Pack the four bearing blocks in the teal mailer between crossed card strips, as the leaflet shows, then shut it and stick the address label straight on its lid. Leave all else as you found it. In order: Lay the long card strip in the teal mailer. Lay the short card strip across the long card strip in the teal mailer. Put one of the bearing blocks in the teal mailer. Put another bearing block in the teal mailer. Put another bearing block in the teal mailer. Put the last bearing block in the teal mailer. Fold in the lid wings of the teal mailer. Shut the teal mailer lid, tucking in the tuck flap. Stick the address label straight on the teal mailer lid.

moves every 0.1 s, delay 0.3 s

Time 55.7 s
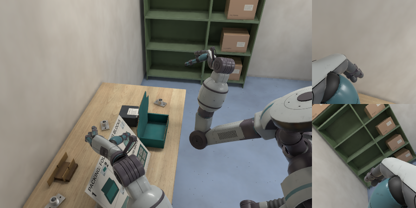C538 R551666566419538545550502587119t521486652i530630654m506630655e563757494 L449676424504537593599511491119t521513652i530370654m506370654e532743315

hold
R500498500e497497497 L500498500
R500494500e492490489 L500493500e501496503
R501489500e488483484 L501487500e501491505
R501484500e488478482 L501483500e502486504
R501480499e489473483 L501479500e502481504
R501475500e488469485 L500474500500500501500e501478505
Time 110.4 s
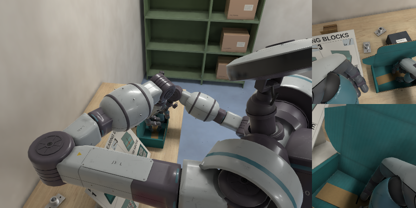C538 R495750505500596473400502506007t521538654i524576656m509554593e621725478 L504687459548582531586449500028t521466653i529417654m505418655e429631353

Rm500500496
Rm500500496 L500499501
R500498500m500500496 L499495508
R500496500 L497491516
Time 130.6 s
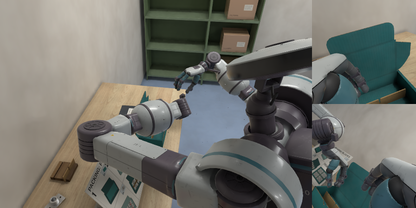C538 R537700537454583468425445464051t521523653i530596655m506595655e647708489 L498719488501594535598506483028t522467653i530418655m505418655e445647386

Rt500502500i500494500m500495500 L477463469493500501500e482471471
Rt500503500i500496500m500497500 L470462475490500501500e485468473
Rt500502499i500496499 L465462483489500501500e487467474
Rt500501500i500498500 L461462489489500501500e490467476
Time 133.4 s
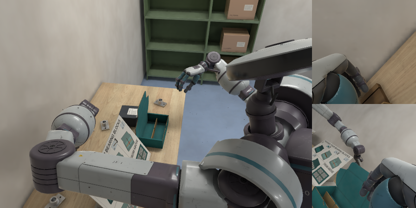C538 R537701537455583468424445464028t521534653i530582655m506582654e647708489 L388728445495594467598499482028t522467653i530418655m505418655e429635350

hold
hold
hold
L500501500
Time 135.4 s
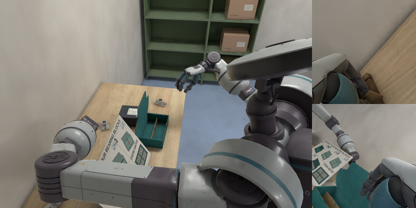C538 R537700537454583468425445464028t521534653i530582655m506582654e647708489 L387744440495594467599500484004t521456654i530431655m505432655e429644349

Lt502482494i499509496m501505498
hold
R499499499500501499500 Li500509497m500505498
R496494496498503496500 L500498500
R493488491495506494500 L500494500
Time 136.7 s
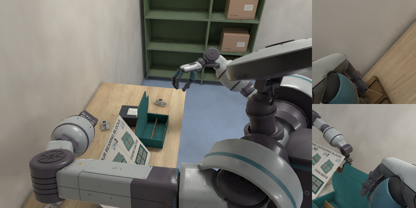C538 R532692529465585462411457485028t521534653i530582655m506582654e651703492 L387735440495594467599500484000t521452653i530434654m505433654e428638346

R490490486491508494500 L524454505514502491500t502486495i500509496m501504498e496484468
R491489486491508494500 L527454507514502491500t502484495i500510496m501505498e497485470
R491493486490508494500 L530458507514501490500e498490473
R490493486490508495500 L530458508514501490500e499492474
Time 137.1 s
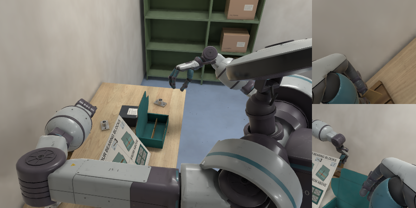C538 R528688523470583454406466501028t521534653i530582655m506582654e652700494 L393717442501598478598495482000t521452653i529434654m505434654e426630337

R489494486490508495500 L529456509515501490500e499492475
R489497485490507495500 L531459508515502490500e500495477
R489497485490507496500 L531460507514502490500e500496478
R489496485490508496500 L530457508514501490500e501494480
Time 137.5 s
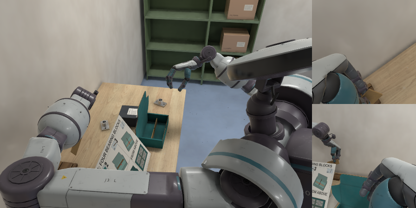C538 R524683517471579446404477517028t521534653i530582655m506582654e653697495 L406697446513599500597488478000t522452653i530434654m506433654e426625325

R489501484489508495500 L532462507514502489500e501499482
R488497486489508496500 L532458509515502489500e501499483
R489500485489508497500 L533461508514502489500e501500485
R489501484489508497500 L535464508514502489500e501501486
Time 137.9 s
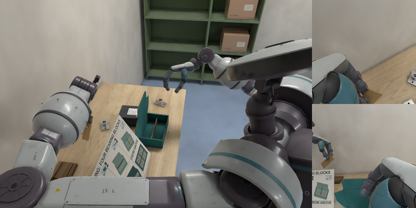C538 R519682510471572437406489531028t521534653i530582655m506582654e653697496 L420680450526595520594480473000t522452653i530434654m506433654e426622316

R489499485489508497500 L539471508515502489500e501505486
R489500485489507497500 L545485508514502489500e500512489
R488501485489507498500 L549499509514501489500e500518492
R488501485489508499500 L550511509514501489500e500524492
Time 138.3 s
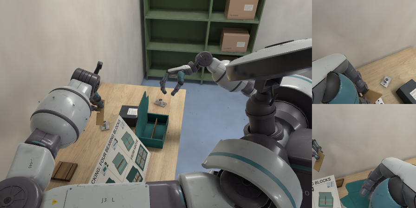C538 R513681502466562429411502545028t521534653i530582655m506582654e653698495 L437660456541582541589473464000t522452653i530434654m506433654e426622308

R489503485488508499500 L549521508514502488500e501531494
R490504484488508499500 L548526507515502488500e502536496
R489505484489507499500 L546529508515502489500
R489506483491506499500 L544531509513502489500
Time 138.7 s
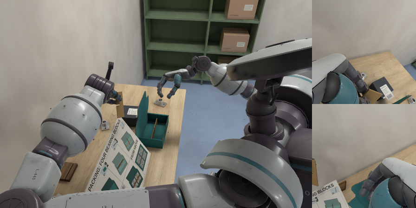C538 R508681495459551424417513554028t521534653i530582655m506582654e652701493 L459660460553565555584469456000t522452653i530434654m506433654e427632306

R489506483493505499500 L539527512511501490500
R490507484494504500500 L531522512509501492500
R494504490 L518513508
R498501497499501500500 L506505503502500499500e501506503
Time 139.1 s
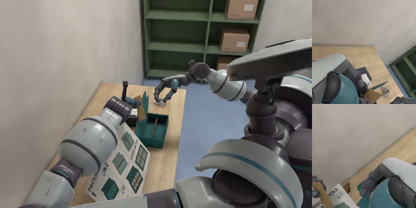C538 R503682488453541422422523558028t521534653i530582655m506582654e651704490 L476669464562546563578466448000t522452653i530434654m506433654e428645306

R500500499 L501500500t501488496i499508497
Lt501490497i499506498m500505498
hold
Lm500504498
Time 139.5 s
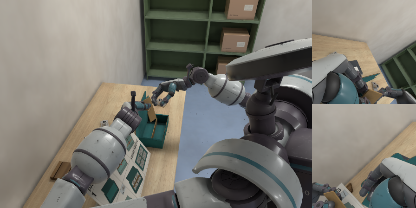C538 R501684484450536421424526560028t521534653i530582655m506582654e650707488 L485675468565537566576466444000t522452653i530434654m506433654e429655310

R498501495498501497500t500503500i500497500m500497500
R496503486494503491500t500504500i500495500m500495500
R494505479493504488500t500504500
R492506478493504489500t500504500i500495500m500495500e488499506
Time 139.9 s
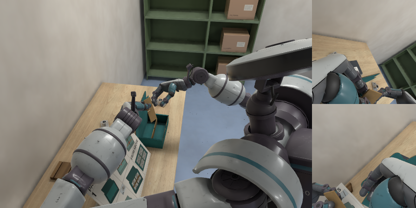C538 R501684484450536421425526560028t521534653i530582655m506582654e650707488 L485675468565537566576466444000t521452653i529433654m506434654e429655310

R492506480495503492500t500503500i500495500m500495500e487504503
R492506484t500503500i500495500m500495500
R493505488t500503500i500495500m500495500
R495502492t500504500i500495500m500495500
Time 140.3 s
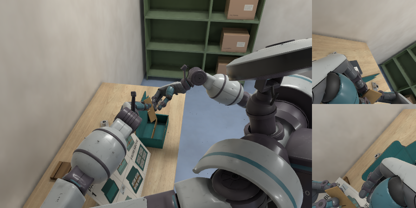C538 R498686476451536421433543561018t522538653i530577655m506577654e647706491 L485675468565537566576466444000t521452653i529433654m506434654e429655310

R497502495i500495500m500495500
Rt500504500i500494500m500495500
Rt500504500i500495500m500495500
Rt500504500
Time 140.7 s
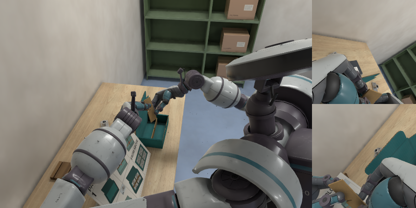C538 R495688470451537421435546561007t522543653i530570655m506570655e643708490 L485675468565537566576466444000t521452653i529433654m506434654e429655310

Rt500503499i500497499m500499499
Rt501509497i500494497m500497498 Lt500495498i500504498m500502499
Rt501515494i500490495m500495496 L499500500t500501500i500501500m500500501
Rt501516494 Li500499500m500499500
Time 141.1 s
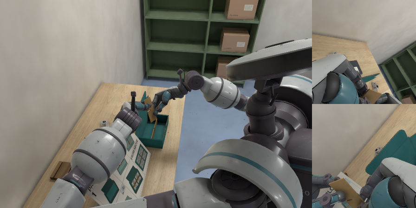C538 R495688470451537421435546561001t522545654i530566655m506566655e643708490 L485675468565537566576466444000t521452653i529433654m506434654e429655310

Rt501516494i499490496m500494497 Li500499500
Lt500501500i500499500m500499499
Li500499500m500498500
Ri499489496 Lt500505500i500495500m500495500
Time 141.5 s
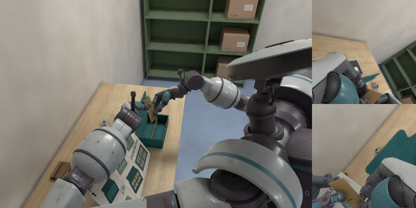C538 R495688470451537421435546561000t522547652i530564654m506566654e643708490 L485675468565537566576466444001t521454653i529432654m506433654e429655310

Lt500501500i500497500m500498500
L499499498t500503500i500496500m500496500
L497498496t500505500i500495500m500494500
R501499502 L492495492t500508500i500492500m500490500
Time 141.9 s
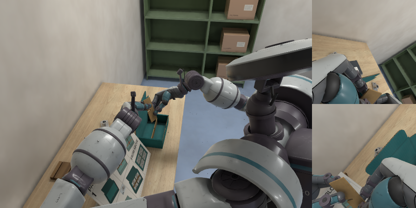C538 R495688470451537421435546561000t522547652i529565654m506566654e643708490 L485675468565537566576466444007t521457653i529429654m506430654e429655310

R503498505 L486493487t500510500i500489500m500489500
R505497509502496498500 L482491483499502500500t500511500i500489500m500488500
R505498512505490496500 L481491482498504502500t500512500i501488500m500488501e500474477
R504498513507486494500 L479492482496507504500t500512500i501489500m500488501e499468479
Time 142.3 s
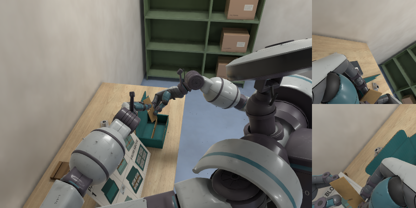C538 R495688470451537421435546561000t521547652i529564654m506566654e643708491 L483674466565537566576466444017t521461653i529424654m506424654e429654307

R503500513508485494500 L476495483494509505500i500491500e500469483
R502502512509484494500 L475497483493511506500e500473485
R502501511510484495500 L475495482493512508500e501477488
R502503510510484496500 L476499481493512508500e501485490
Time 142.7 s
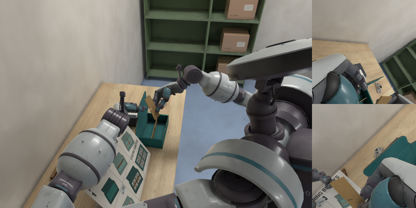C538 R498688475467545417429546554000t521547652i529564654m506565654e639700498 L474670457568542560573466440049t521476653i530408654m506407655e429641295

R502502510510484496500 L476498482494512508500
R502504510510483496500 L476501483494513508500
R501503510510483498500 L476501483494513509500
R501505509510484498500 L477504483495512509500
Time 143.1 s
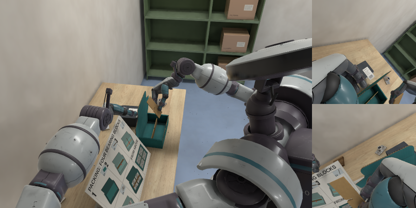C538 R500689480487557419421544544000t521547652i529564654m506565654e633696504 L465670449572553545567467433054t521479653i530404654m506405655e430634291

R502505508510484499500 L478504483495512509500
R502505508511484500500 L478504483495512509500e500495500
R502506507511484500500 L478505484496512509500e500494500
R501507507511484500500 L478507483497512510500
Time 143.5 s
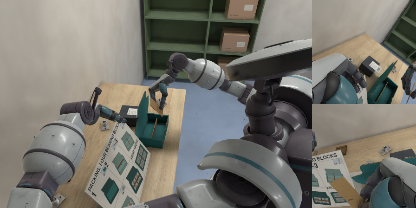C538 R502691484509569428414542529000t521547652i529564654m506565654e624691508 L455671440571565527557469424054t521479653i529404654m506405655e430633289

R500508507510484501500 L478509483497512510500
R500507506510484502500 L479509483497512510500
R500509506510485503500 L479510483498512510500
R500509505510485503500 L480511484498512510500
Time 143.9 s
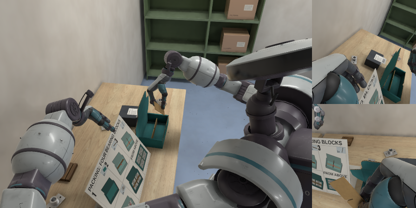C538 R503695488525579444408538513000t521547652i529564654m506565654e618688510 L445674432564576510547472416054t521479653i529404654m506405655e430632289

R501510504510484503500 L481512484498512510500
R500510504510484504500 L482513484499512510500e501498496
R499510503509484505500 L481514484500512510500
R499510503509484506500 L482514484500512511500
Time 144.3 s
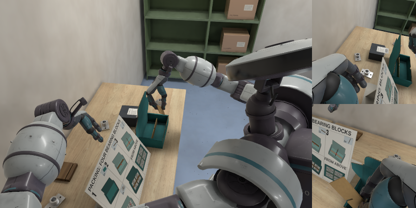C538 R504699492532587463406533496000t521547652i529564654m506565654e615687511 L435679424553585497535475410054t521479653i529404654m506405655e431633288

R499511503509484506500 L482515484500512511500
R499511503508484506500 L482516484501512510500
R498510503507484507500 L482517484501511510500
R498510503507484508500 L482517484502511510500
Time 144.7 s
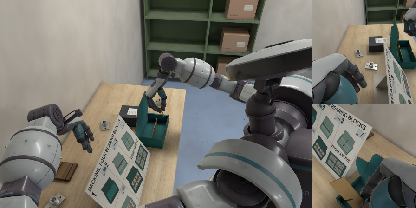C538 R503703494532593484407528477000t521547652i529564654m506565654e614687512 L426685416538592488522479405054t521479653i529404654m506405655e431633286

R497511503507484508500 L483517485502512510500e504502489
R497511503506485508500 L483518484503512510500e505502488
R496510503505485509500 L482518485503512509500e505504488
R496510503505484509500 L483519484504512509500e505505488
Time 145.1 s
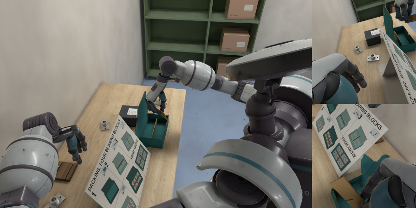C538 R502709497522597503413521455000t521547652i529564654m506565654e616688511 L417694408519597484506483402054t521479653i529404654m506405655e433635280

R495511503505484509500 L483520485504512509500
R495509503504484509500 L483519485505511509500
R495509503503484509500 L483519485505511509500
R494509503503484510500 L483520485505512509500
